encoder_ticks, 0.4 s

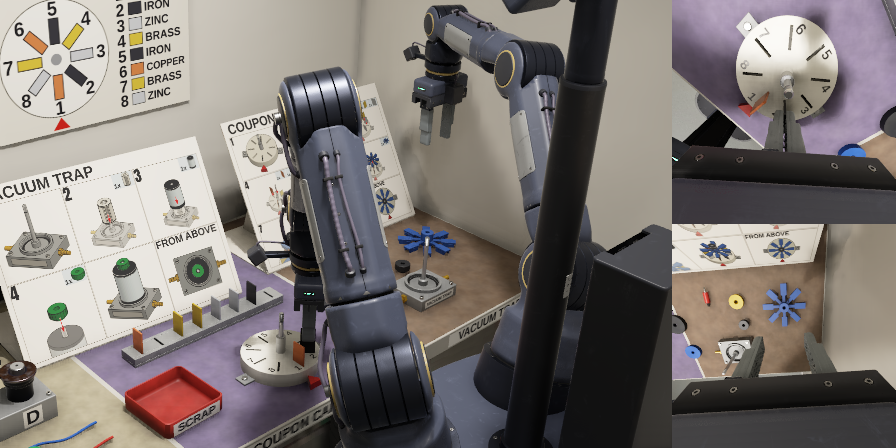R joints 12 38 -17 46 -8 89 -26, 546 -471 241, 0 0 -100, 0 -100 0, 50. L joints -39 41 -11 109 -15 41 88, 384 12 64, 0 0 -100, 70 -71 0, 2. Torso joints 505. Base. Camera -566 938 930, 62 -64 -45, -70 -71 5
2190,2475,1857,2572,1960,3058,1756,50,1602,2519,1928,3292,1872,2515,3050,2,505,0,0,2048

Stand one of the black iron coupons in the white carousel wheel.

2190,2475,1857,2572,1960,3058,1756,50,1604,2532,1926,3296,1870,2498,3051,0,505,0,0,2048
